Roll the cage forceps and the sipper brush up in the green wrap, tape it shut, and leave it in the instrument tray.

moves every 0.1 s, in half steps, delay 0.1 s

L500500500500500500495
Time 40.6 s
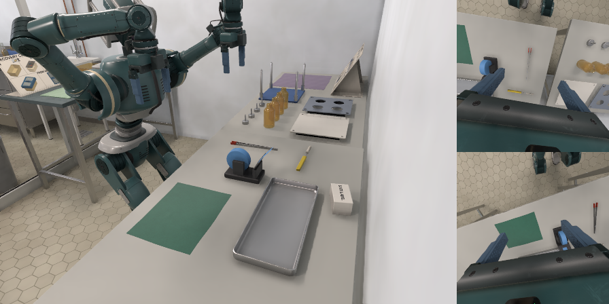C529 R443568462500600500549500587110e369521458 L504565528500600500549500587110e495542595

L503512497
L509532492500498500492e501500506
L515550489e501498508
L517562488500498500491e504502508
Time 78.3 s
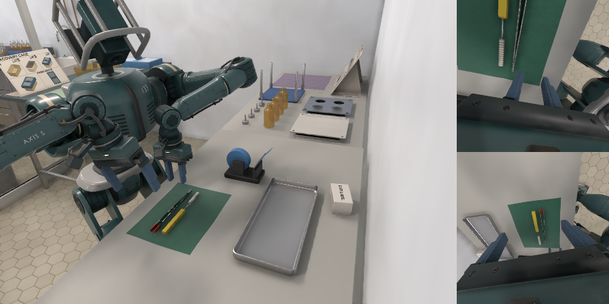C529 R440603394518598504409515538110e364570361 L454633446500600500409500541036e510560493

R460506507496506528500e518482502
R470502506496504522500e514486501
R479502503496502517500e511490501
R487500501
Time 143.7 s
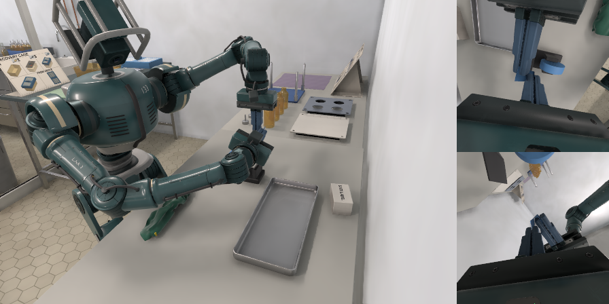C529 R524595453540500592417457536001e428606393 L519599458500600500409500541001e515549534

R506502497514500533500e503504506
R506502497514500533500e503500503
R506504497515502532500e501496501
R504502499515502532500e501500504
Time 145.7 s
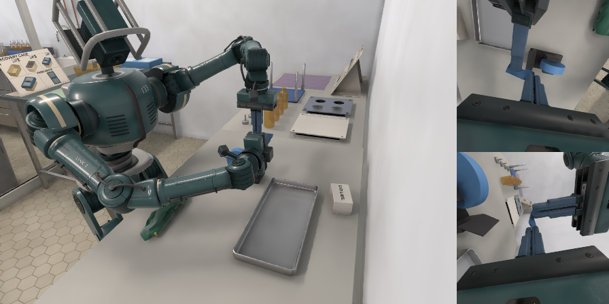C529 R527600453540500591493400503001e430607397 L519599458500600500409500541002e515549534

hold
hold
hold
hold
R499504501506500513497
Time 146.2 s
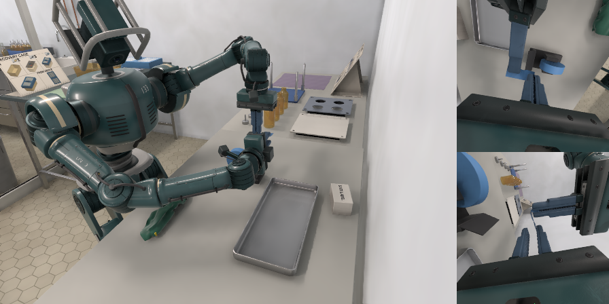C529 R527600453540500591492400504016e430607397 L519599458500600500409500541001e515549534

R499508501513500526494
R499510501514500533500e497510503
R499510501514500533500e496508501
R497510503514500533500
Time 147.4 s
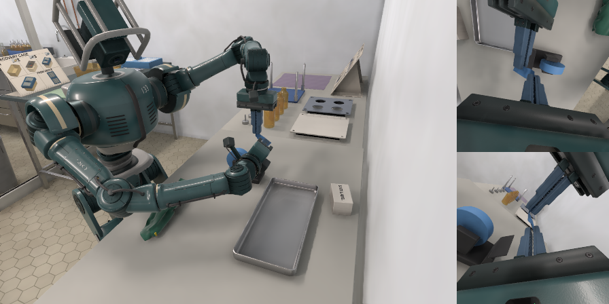C529 R525605454541500591555420476005e428611396 L519599458500600500409500541001e515549534

R493508504517500536500e492512500
R493508504517500536500e493512501
R491508505515500535500
R493506504515500535500
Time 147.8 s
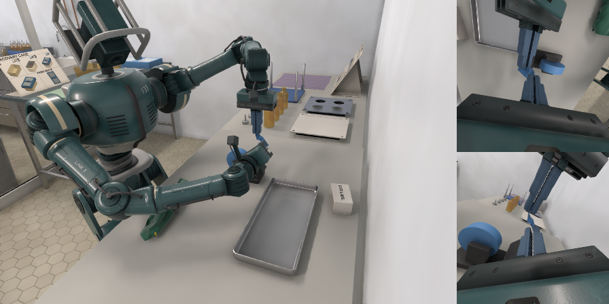C529 R523606455541500591573440467005e426612396 L519599458500600500409500541001e515549534

R491506505517500536500
R491504505517500536500e492510497
R488504505517500536500e490512498
R488504505515500535500
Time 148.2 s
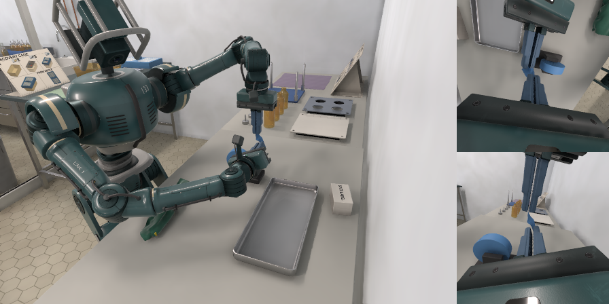C529 R521608456541500591586465462005e425614395 L519599458500600500409500541001e515549534

R491504505515500535500
R491504505517500536500
R491502505517500536500
R490500504514500533500
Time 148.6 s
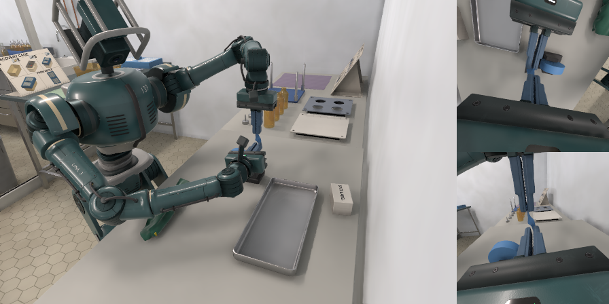C529 R520608457541500591591493459005e423614393 L519599458500600500409500541001e515549534

R490498504513500529500e494508497
R491498505511500527500
R491500505511500527500
R491498502511500527500
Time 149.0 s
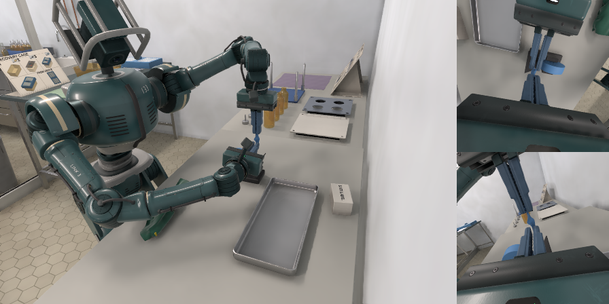C529 R518608458541500591590516460005e422615392 L519599458500600500409500541001e515549534

R491498502514500528500
R491496502514500528500e494504497
R491496505512500525500e494508500
R494498503506500516500e496506501
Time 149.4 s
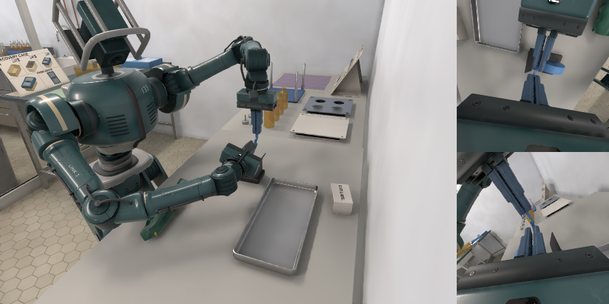C529 R516608458541500591585538462005e420615391 L519599458500600500409500541001e515549534

hold
hold
hold
R496498504500500500513
R491496505500500500525
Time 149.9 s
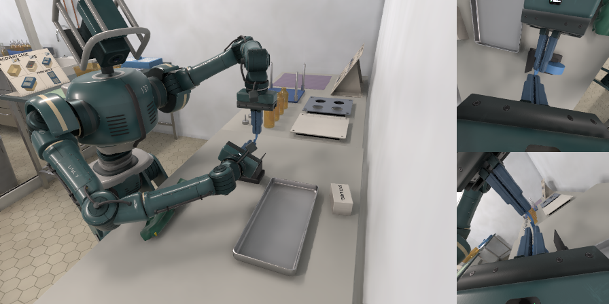C529 R515607459541500591583542463007e420616391 L519599458500600500409500541001e515549534

R488494505
R490496504
R496498501 L496500501
R503500497 L490502504
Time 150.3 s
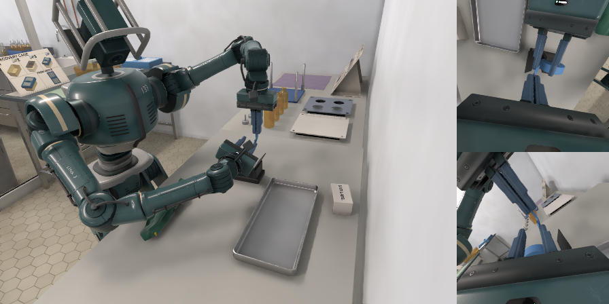C529 R513607460541500591583542463030e419616390 L519599458500600500409500541001e515549534

R507498496 L488502505
R509498498 L488502505
R509500498 L488500505
R510500496 L488500505
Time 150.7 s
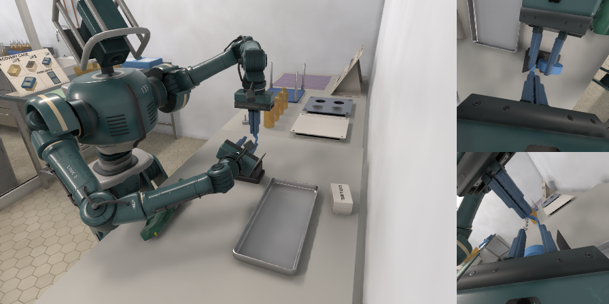C529 R515607459541500591583542463030e420615391 L516599459500600500409500541001e514549535

R507500496 L488500505
R507500496 L488500505
L490496504
L493490504
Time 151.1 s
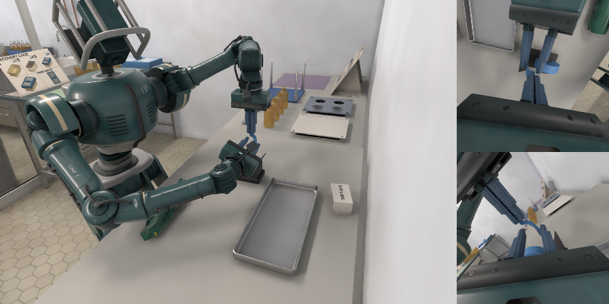C529 R516607458541500591583542463030e421615391 L514599460500600500409500541001e514549536

L494488503
L493488501
L493488501
L491486502
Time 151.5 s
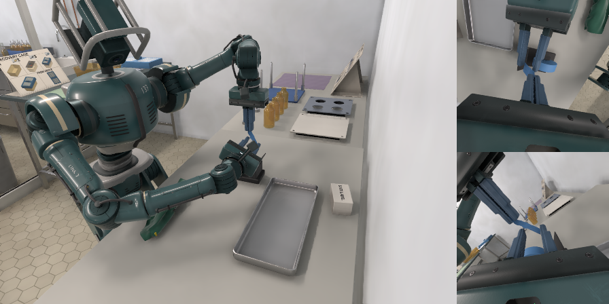C529 R516607458541500591583542463030e421615391 L513597461500600500409500540001e514548536

L493486504
L494488503
L496492501
hold
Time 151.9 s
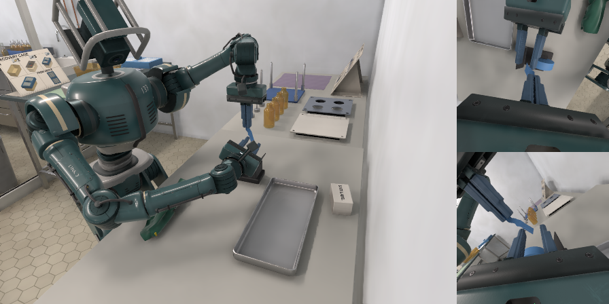C529 R516607458541500591583542463030e421615391 L512594461500600500409500541001e513547536

hold
hold
R494498484
R487494471
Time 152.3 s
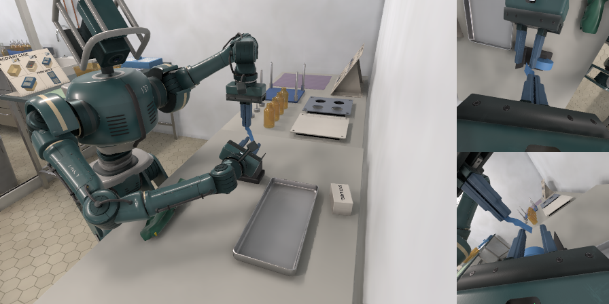C529 R516606457541500591583542463030e420615391 L511594461500600500409500541001e513547536

R483492461
R483492464
R483494464
R483496467499500499503
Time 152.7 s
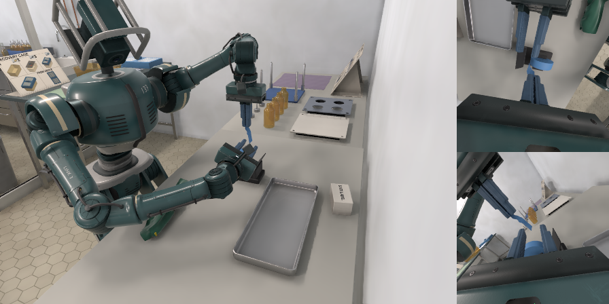C529 R512605450541500591583542463030e416615387 L511594461500600500409500541001e513547536

R490500480489500494500 L506502497503500503500
R496504496476502489496 L513506496503500506500
R498508504470504484500 L517506495502500509500
R496510504468506483491 L517506495502500509500
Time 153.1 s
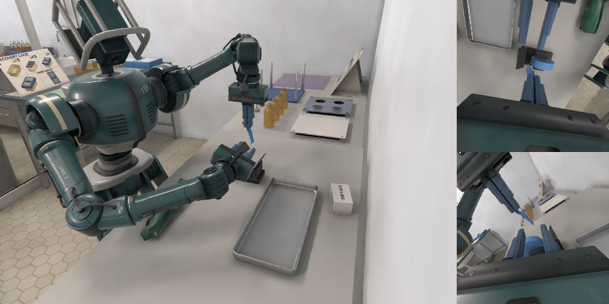C529 R511606447543510590585531456026e414612383 L513595461496600501409496541001e514548535

R496506504468504483500 L514504495504500507500
R499506501468504486500 L515506492504500507500
R499506501468504486500e497464479 L515506492504500507500
R497508503470504484496e494464478 L516506494504500507500e501500483
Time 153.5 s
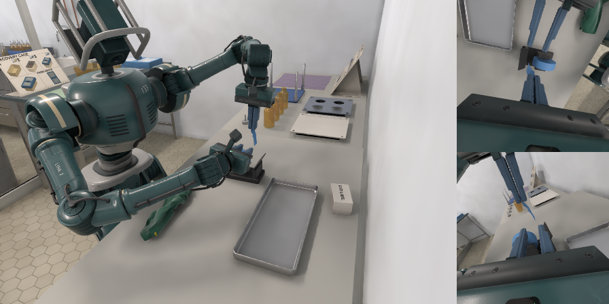C529 R510607448548526584585507448019e413606379 L517596459490599504409489540001e515549532

R497506503468504483500 L516506494504500507500
R498506504470504484500 L515504492502500509500
R499506501470506484500 L514506495504500510500
R499506501470506484496 L516504494504500507500
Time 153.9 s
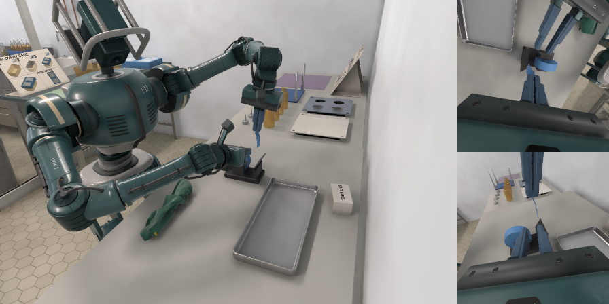C529 R510609449555538575583485446015e412599376 L520597458483598507410482540001e515550528

R499506501470504484500 L516506494504500507500
R499506501470504484500 L515506492504500507500
R499506501470504484500 L516506494504500507500
R497504500470504484495 L515506492504500507500
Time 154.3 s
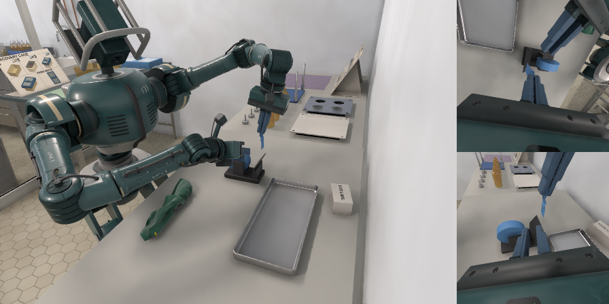C529 R510610449561545565579467449015e412591374 L523598457479597509411477539001e516551524

R497504500468504486500 L515504492502500509500
R499504501467504484500 L515504492502500509500
R499504501467504484500e507456502 L514504495504500507500
R499504501470504484500 L513506494504500507500
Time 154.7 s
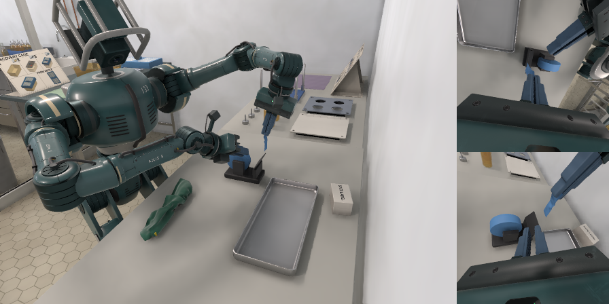C529 R509611449568552552573447457010e413582373 L526599455473596512413471539001e516553520

R499502501470504484500e507494505 L513506494504500507500
R499504501470506484497e508520506 L515506492504500507500
R500502500470506484504e510530508 L516504494504500507500
R500502500470504484500e509536510 L515504492504500507500
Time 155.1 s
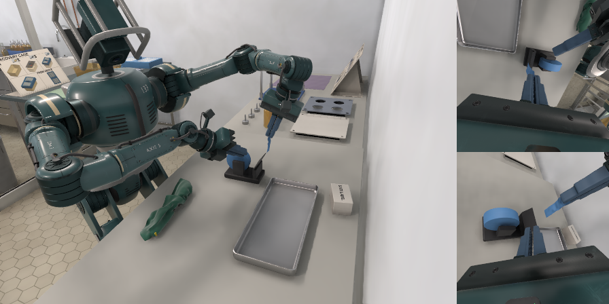C529 R509611449576553538565431467004e415583374 L529600454468594514414465538001e516555514

R505504512481502491500e516538515 L516506494504500510500
R512508525493502495500e523544522 L516506494502500509500
R515514532e526550528 L516508494504500507500
R514508530e523544528 L515502492504500507500
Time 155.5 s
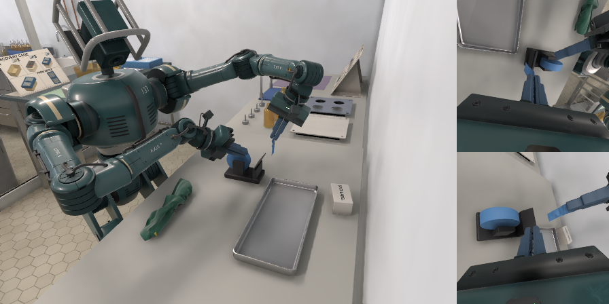C529 R511613453579553532561426473004e419592379 L532601452462591516417458537001e515557508

R508508520e513528518
Re504512507
hold
hold
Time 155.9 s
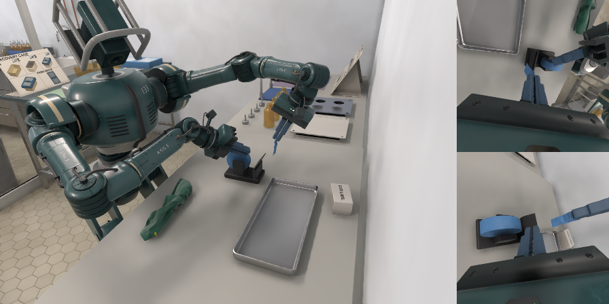C529 R512614456579553532561426473004e420596381 L533601452460590517418456537001e515558506

hold
hold
L500500500
L493502501
L474504507501500501500
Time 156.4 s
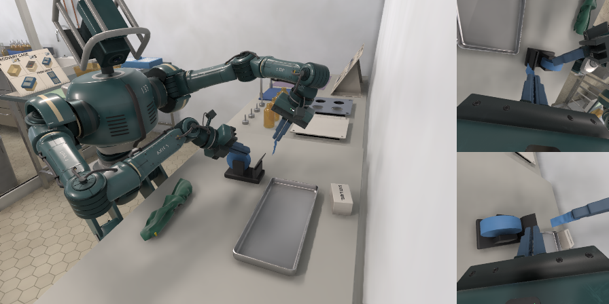C529 R512614456579553532561426473004e420596381 L533602452460590518418456536001e515558506

L460506515
L455508516500500503500
L460512515501500504500
L467518511
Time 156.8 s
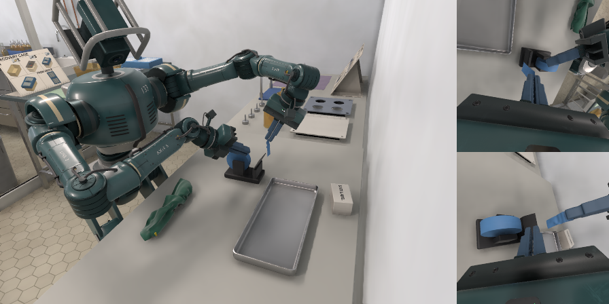C529 R512614456579553532561426473004e420596381 L524604455459589518418455536001e517558514

L477524510
L483526508
L488522505500500503500
L497516500
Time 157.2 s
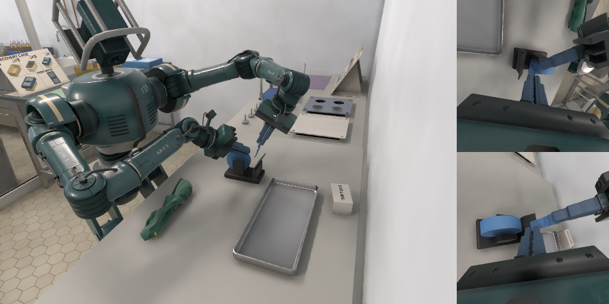C529 R512614456579553532561426473004e420596381 L520608456458589519419454536001e518560517

L506510497501500504500
L507508496
L510508496
L513508496501500501500
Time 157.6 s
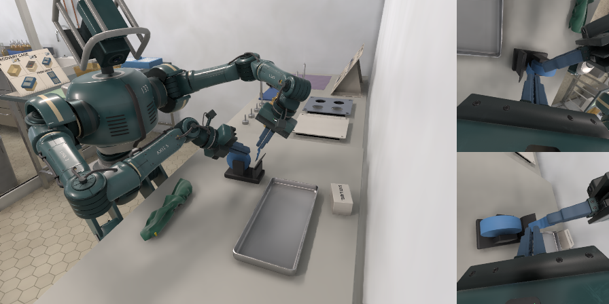C529 R512614456579553532561426473004e420596381 L521610456456588519420452536001e518561515

L516506494
L516506494503500503500
L514506495
L512508495
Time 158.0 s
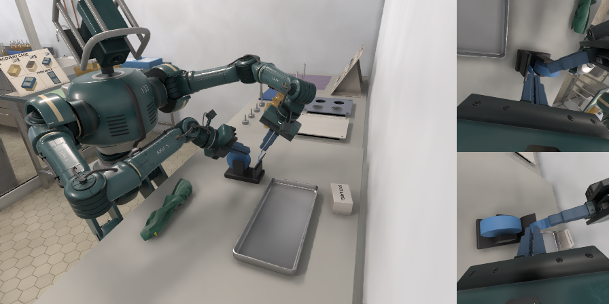C529 R512614456579553532561426473004e420596381 L524611455454587520421450535001e517563512

L510506496
L510506496501500501500
L509504498
hold
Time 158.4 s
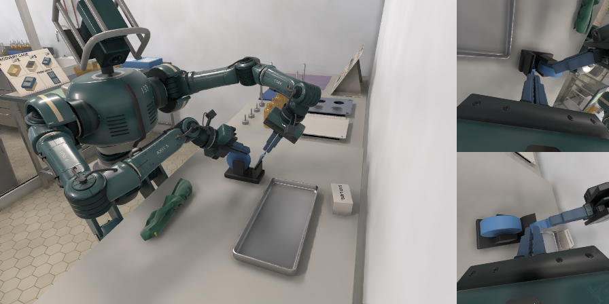C529 R512614456579553532561426473004e420596381 L527613454454586521421449535001e517564509

hold
L500500500
L500500500499500501500
hold
R504502502
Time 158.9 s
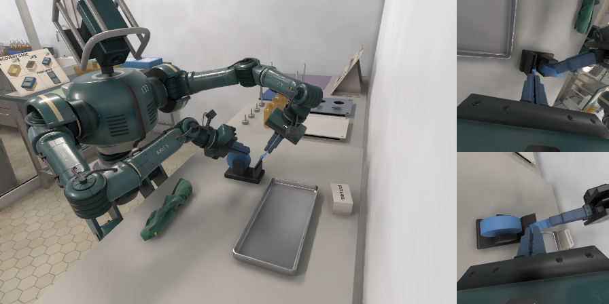C529 R512614456579553532561426473004e420596381 L527613454453586520421449535001e517564509

R511508506e508516512
R516516512e512526519
R519518515e512528522
R519514515e512526522
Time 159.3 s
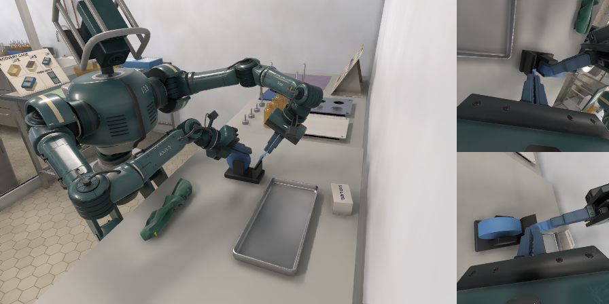C529 R514616458579553532561426473004e422600384 L527613454453586520421449535001e517564509

R518516514e512526522
R517516509e509526519
R513510505e503522516 Le497492497
R507508499e500518508
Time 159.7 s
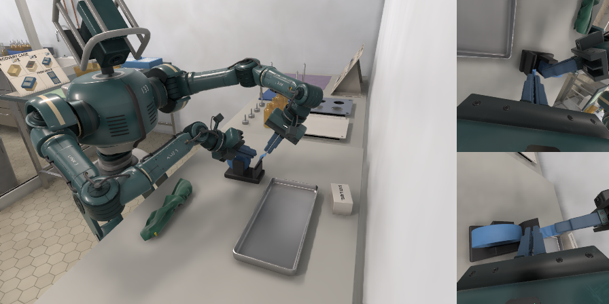C529 R518619460579553532561426473004e424605388 L527613454453586520421449535001e517564509

R506506497e498510504
R506508497
R506506497
R504508499
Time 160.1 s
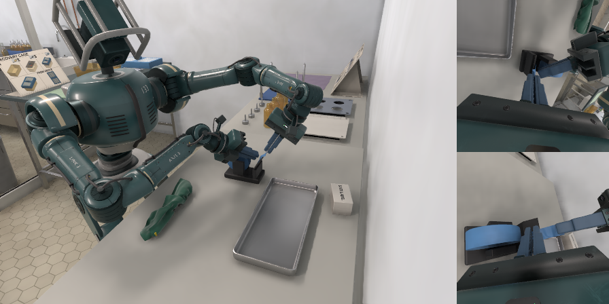C529 R519620459579553532561426473004e424606389 L527613454453586520421449535001e517563509

hold
hold
R500500500
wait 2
R503502497
R506504497
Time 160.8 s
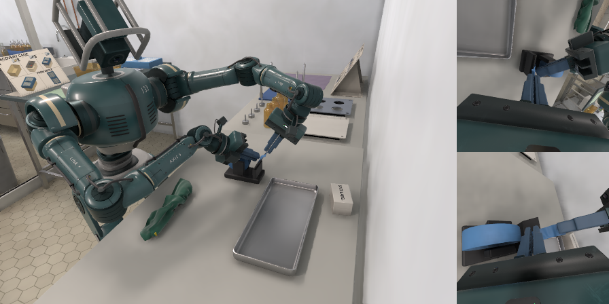C529 R520621459579553532561426473004e424607389 L527613454453586520421449535001e517563509

hold
R503502500
R501502499
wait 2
L501500499500500500516
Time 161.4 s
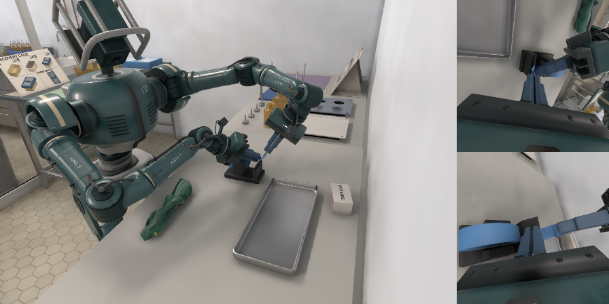C529 R520622459579552532561425473004e424607389 L527613454453586520421449535001e517563509

hold
hold
hold
hold
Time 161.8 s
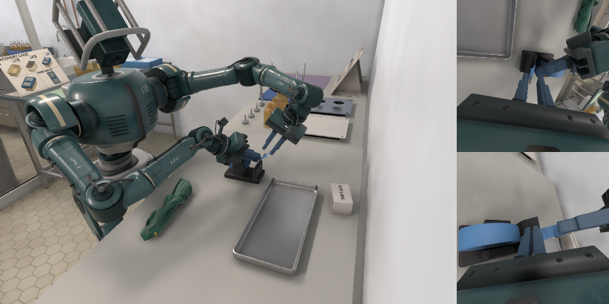C529 R520622459579552532561425473004e424607389 L527613454453586520421449535017e517563509

hold
L500500500496500490500
L500500500492500480500
L500500500488500475500
L500500500490500477500
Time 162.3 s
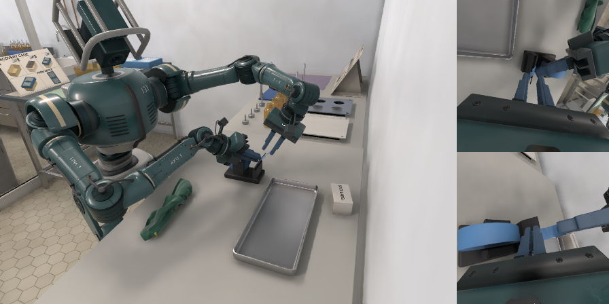C529 R520622459579553532561425473004e424607389 L527613454461591517417458537017e517560514

L501498499490500477500
L501498499490500477500
L503498500491500481500
L504496499494500487500
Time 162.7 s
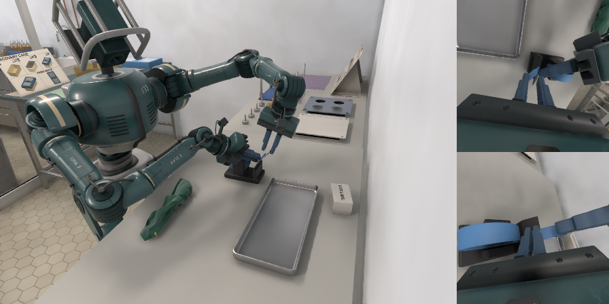C529 R520622459579553532561425473004e424607389 L527613454477597510412475539017e517557521

L504494496495500488500
L504494496495500488500
L506494497495500488500
L506496497495500491500
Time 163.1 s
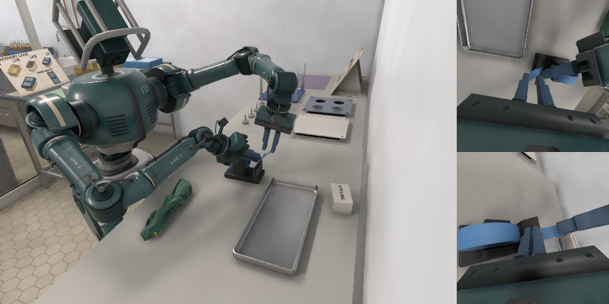C529 R520622459579553532561426473004e424607389 L528612453485599506410484540017e517556523

L507494496497500494500
L510490496499500496500
L512488495
L512490495499500499500
